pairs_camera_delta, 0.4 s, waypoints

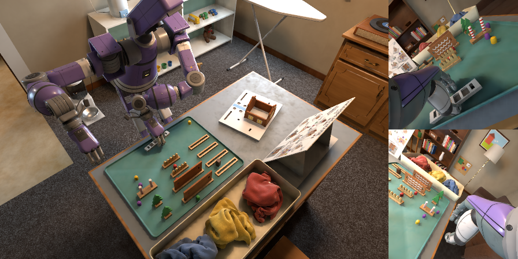R -368 98 924, 0 65 76, 68 55 -48, 32, tips 15 23 124, 21 70 126, 4 70 125, -13 71 122. L -190 60 1237, 3 62 78, -72 -53 45, 35, tips 15 -22 124, 24 -72 125, 6 -72 125, -10 -40 66. Base. Camera 1816, -1 -65 -76

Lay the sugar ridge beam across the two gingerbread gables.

R: position x=+0 y=+0 z=+0 grip=-1 thumb thumb_x=+0 thumb_y=+0 thumb_z=+0 index index_x=+0 index_y=+0 index_z=+0 middle middle_x=+0 middle_y=+0 middle_z=+0 ring ring_x=+0 ring_y=+0 ring_z=+0 | L: position x=+1 y=+2 z=+1 rotation rx=-0.1 ry=+0.0 rz=+0.0 grip=-1 thumb thumb_x=+0 thumb_y=+0 thumb_z=+0 index index_x=+0 index_y=+0 index_z=+0 middle middle_x=+0 middle_y=+0 middle_z=+0 ring ring_x=+0 ring_y=+0 ring_z=+0 | base forward=+0 left=+0 turn_left=+0.0
